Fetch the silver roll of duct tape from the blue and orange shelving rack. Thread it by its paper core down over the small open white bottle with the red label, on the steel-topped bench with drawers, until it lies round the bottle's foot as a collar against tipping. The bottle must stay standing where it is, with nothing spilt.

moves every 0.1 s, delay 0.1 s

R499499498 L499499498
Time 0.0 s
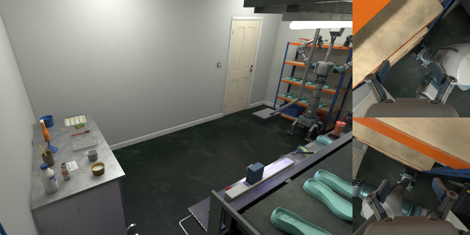C525 R999604999518590539587504451096e999601999 L999608999543590495483503401096e999607999

B499503500
B497510499
B494521498
B490531497
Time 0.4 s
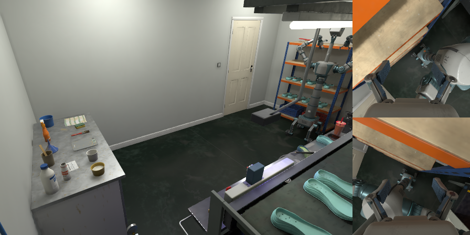C525 R999604999518590539587504450096e999601999 L999608999542591495483503401096e999607999

B487541496
B485549496
B483555495
B481559495
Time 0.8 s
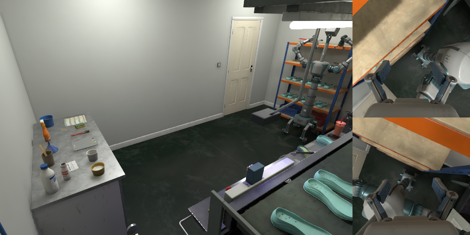C525 R999604999519590539586504450096e999600999 L999608999543590495482503402096e999608999

B480561495
L501498497 B480562494
B481561494
L502498495 B482559495
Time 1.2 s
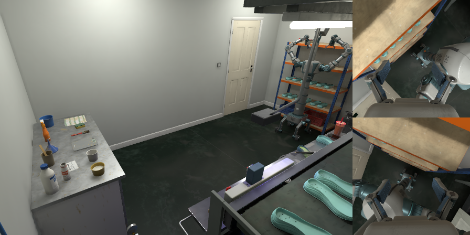C525 R999604999520590538585503448096e999601999 L999608999543590494480502402096e998607999

B483556495
B484551495
B486544496
B489535497
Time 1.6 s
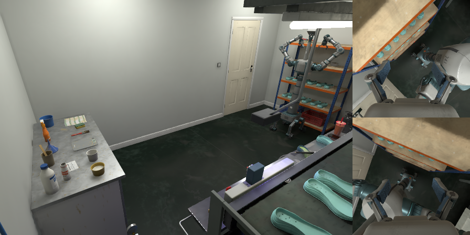C525 R999604999520590538585503447096e999601999 L999608999543590493479502402096e980607999

B492525498
B495514499
hold
hold
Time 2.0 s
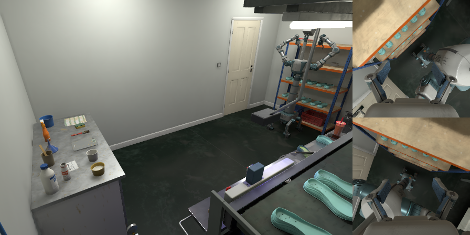C525 R999604999521590538584503446096e999602999 L999608999543590492478502402096e972605999

hold
hold
hold
hold
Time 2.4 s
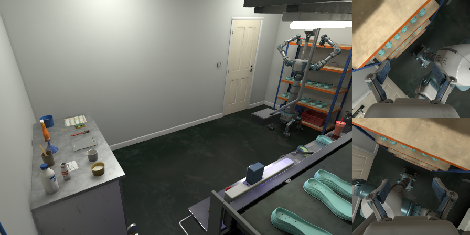C525 R999604999520590539584504446096e999602999 L999607999542590493478503402096e972606999

hold
hold
hold
hold
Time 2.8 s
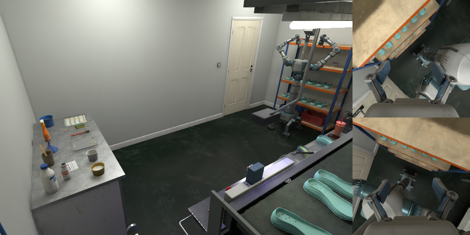C525 R999604999520590538584503446096e999601999 L999608999543590493478502402096e971607999

R504504498501500499500 B500500500
R508509499502501499492
R514518502503501498500
R520526505505502496485
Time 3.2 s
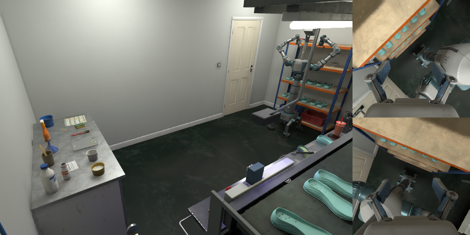C525 R999607999522589540584503446093e999602999 L999608999542590493478503402096e971607999

R526533507506502495500
R530538508507502495492
R531539509507502494500
R530539508507503494491e514523485
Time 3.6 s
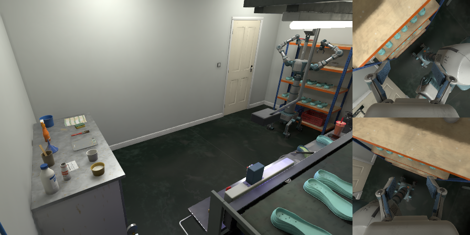C525 R999623999530583547583502444073e999611999 L999608999542590493478502402096e971607999

R530539508507503494500e513523485
R530539509508502494492e513524487
R530539509507502494500
R531538509507502494494 L499499499
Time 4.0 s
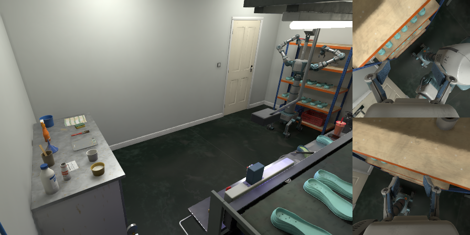C525 R999641999538575554581501441058e999621999 L999608999542590493478503402096e971607999

R534534511506502495500
R537529512505502496500
R541523514504502497500
R543519515503501498500e509515505
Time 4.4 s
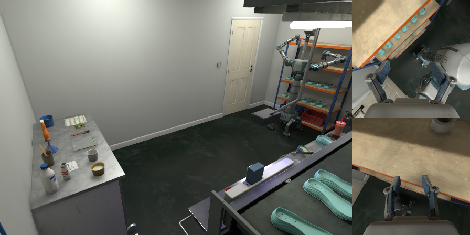C525 R999656999544568559579501439053e999632999 L999608999542590493478503402096e971607999

R545517516502501498500
R546514517502501498496
R546511519
R544508520501501498500e509506518
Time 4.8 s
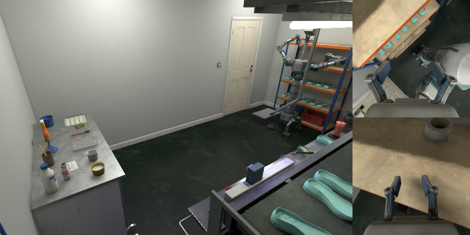C525 R999664999546566560579501439049e999638999 L999608999542590493478503402096e971607999

R543504523e508502522
R542499525e508502526
R540497526e507501529
R540495527e506501532
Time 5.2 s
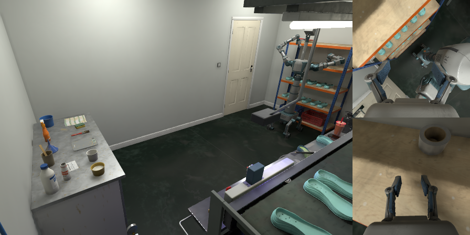C525 R999666999547565560579500438049e999640999 L999608999542590493478503402096e971607999

R540494528e505501535
R540494528
R540494527502500499500
R539495526
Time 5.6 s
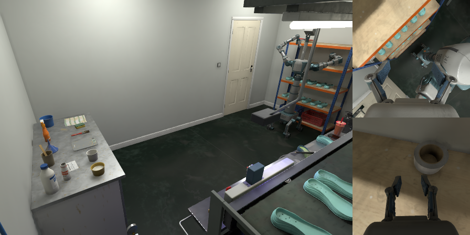C525 R999665999547565560579500438049e999640999 L999608999542590493478503402096e971607999

R535495524
R530495521
R521495514
R512496508
